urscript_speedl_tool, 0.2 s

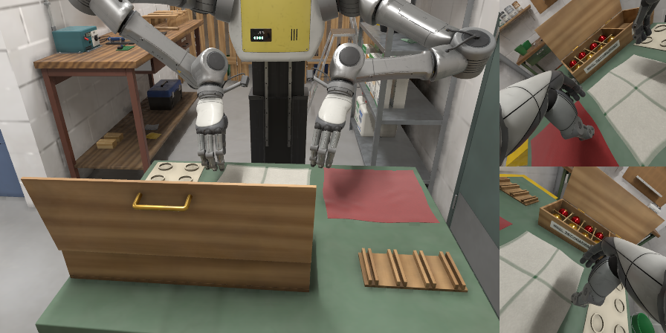R -86 437 880, 9 100 -1, -11 0 -99, 67, tips 12 10 134, 25 94 136, 6 93 136, -11 92 131. L 162 430 870, -9 100 3, 33 0 95, 68, tips 12 -11 134, 25 -94 136, 6 -94 135, -11 -94 131. Base. Camera 539, -1 47 88, 100 3 0

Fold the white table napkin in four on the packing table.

speedl(in_tool([0.005, -0.058, 0.097, -0.01, 0.05, 0.21]), a=5) # right
rq_move(104) # right
set_thumb([0.000, 0.000, 0.000]) # right
set_index([0.000, -0.013, 0.000]) # right
set_middle([0.000, -0.005, 0.000]) # right
set_ring([0.000, -0.008, 0.003]) # right
speedl(in_tool([0.118, -0.038, 0.106, 0.04, 0.03, -0.47]), a=5) # left
rq_move(120) # left
set_thumb([0.005, -0.072, -0.008]) # left
set_index([0.000, 0.020, 0.000]) # left
set_middle([0.000, 0.000, 0.000]) # left
set_ring([0.000, 0.006, 0.000]) # left
set_base([0.000, 0.000, 0.00])
